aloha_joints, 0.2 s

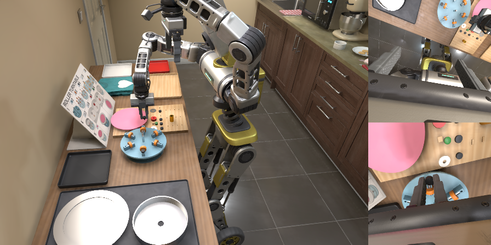R joints 101 33 -108 109 -85 76 -7, 403 -104 116, -1 0 -100, -99 15 0, 15. L joints 167 24 -122 76 -27 115 -134, 307 151 548, 0 0 -100, 0 -100 0, 110. Torso joints 446. Base. Camera 506 1025 921, -21 -77 -60, -96 26 0
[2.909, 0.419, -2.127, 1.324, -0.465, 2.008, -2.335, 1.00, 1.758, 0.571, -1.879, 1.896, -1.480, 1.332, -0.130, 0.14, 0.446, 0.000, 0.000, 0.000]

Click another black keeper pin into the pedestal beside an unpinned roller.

[2.909, 0.418, -2.127, 1.323, -0.463, 2.009, -2.333, 1.00, 1.728, 0.493, -1.871, 1.813, -1.486, 1.319, -0.131, 0.00, 0.446, 0.000, 0.000, 0.000]
